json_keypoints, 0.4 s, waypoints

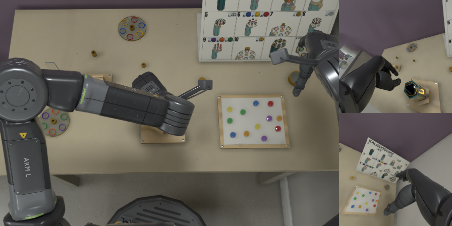R 530 -214 397, 0 0 -100, 100 0 0, 96, tips 15 -12 123, 21 106 124, 4 106 125, -13 107 122, -28 104 102. L 452 109 213, 11 7 -99, -63 -77 -12, 1, tips 15 -35 125, 16 -58 125, 6 -43 74, -10 -40 66, -22 -39 59. Base. Camera 139 -16 1091, 30 7 -95, 25 -97 1
{"right": {"points": [529.9, -213.9, 516.9, 471.6, -214.0, 397.0, 587.6, -214.0, 396.7], "thumb": [14.9, -12.0, 123.1], "index": [21.1, 105.7, 124.2], "middle": [3.9, 106.2, 125.3], "ring": [-12.6, 106.7, 121.6], "little": [-28.2, 104.4, 102.2]}, "left": {"points": [439.7, 100.8, 332.3, 445.8, 100.9, 212.0, 459.1, 117.0, 214.5], "thumb": [15.0, -34.7, 124.6], "index": [15.8, -58.2, 125.0], "middle": [6.0, -43.3, 73.9], "ring": [-10.1, -40.3, 65.6], "little": [-21.6, -39.3, 59.1]}, "base": [0.0, 0.0, 0.000]}

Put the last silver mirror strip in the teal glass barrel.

{"right": {"points": [530.1, -213.1, 517.0, 471.7, -213.3, 397.2, 587.7, -213.3, 396.8]}, "left": {"points": [441.0, 129.2, 343.5, 449.4, 124.6, 223.4, 463.4, 140.2, 225.6], "thumb": [15.1, -34.8, 124.6], "index": [15.3, -57.4, 125.0], "middle": [5.8, -43.4, 74.1], "ring": [-10.1, -40.3, 65.9], "little": [-21.5, -39.4, 59.4]}}
